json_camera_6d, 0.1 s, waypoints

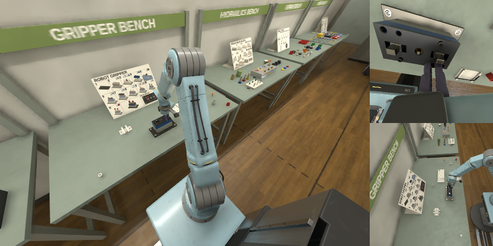R -119 -29 807, 0 68 73, 44 -66 61, 7. Base. Camera 665, 0 -68 -73
{"arm": {"position": [-0.119, -0.029, 0.807], "rotation": [-0.898, -0.318, 0.302, 0.439, -0.656, 0.614], "gripper": 0.007}, "base": [0.000, 0.000, 0.000]}

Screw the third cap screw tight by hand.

{"arm": {"position": [-0.119, -0.029, 0.807], "rotation": [-0.908, -0.305, 0.288, 0.420, -0.663, 0.620], "gripper": 0.000}, "base": [0.000, 0.000, 0.000]}
